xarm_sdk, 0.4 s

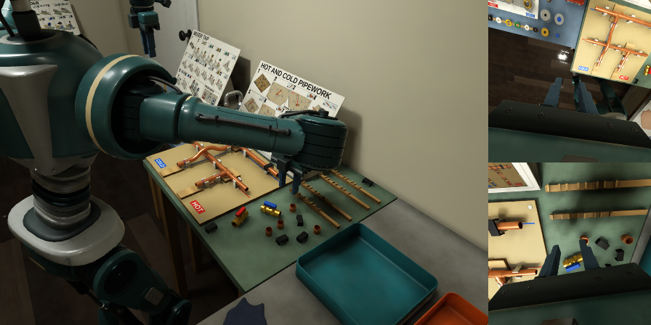R 410 -375 68, 0 0 -100, -23 -97 0, 37. L 444 151 363, 0 0 -100, -40 -92 0, 30. Base. Camera -301 -658 683, 70 43 -58, 53 -85 1
right.set_servo_cartesian([409.8, -375.4, 68.1, 179.9, -0.1, -13.1])
right.set_gripper_position(286)
left.set_servo_cartesian([443.8, 150.8, 363.0, -180.0, -0.1, -23.5])
left.set_gripper_position(234)
base.move(0.0, 0.0, 0.0)

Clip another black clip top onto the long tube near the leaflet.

right.set_servo_cartesian([389.2, -400.6, 67.2, 180.1, 0.0, -30.3])
left.set_servo_cartesian([443.7, 150.9, 363.0, -180.0, -0.1, -23.6])
